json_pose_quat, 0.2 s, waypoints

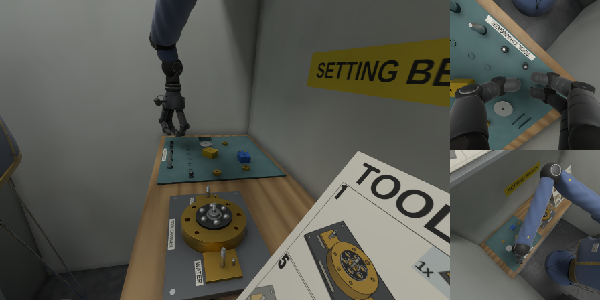R 642 152 65, -1 -1 -100, -30 95 -1, 16, tips 0 -20 159, 15 19 160, -15 18 160. Camera 394 -649 328, 49 79 -37, 86 -51 5
{"arm": {"position": [0.642, 0.152, 0.065], "rotation": [0.005, 0.153, -0.988, 0.004], "gripper": 0.016, "thumb": [0.000, -0.020, 0.159], "index": [0.015, 0.019, 0.160], "middle": [-0.015, 0.018, 0.160]}}

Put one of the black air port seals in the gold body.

{"arm": {"position": [0.645, 0.189, 0.057], "rotation": [-0.001, 0.203, -0.979, 0.001], "gripper": 0.015, "middle": [-0.015, 0.019, 0.160]}}
